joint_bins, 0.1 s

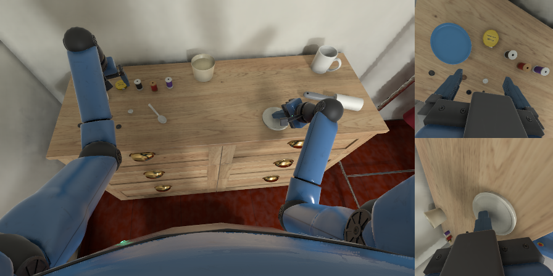R joints 27 8 106 32 -91 39, 551 -319 25, 53 32 -78, -66 -42 -62, 0. L joints 7 39 82 0 -108 7, 673 293 115, 23 3 -97, 25 -97 3, 94. Torso joints 592. Camera 96 -6 700, 49 -4 -87, -9 -100 0

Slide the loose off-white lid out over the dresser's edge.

133 122 132 136 130 123 1 128 128 128 128 128 128 255 128
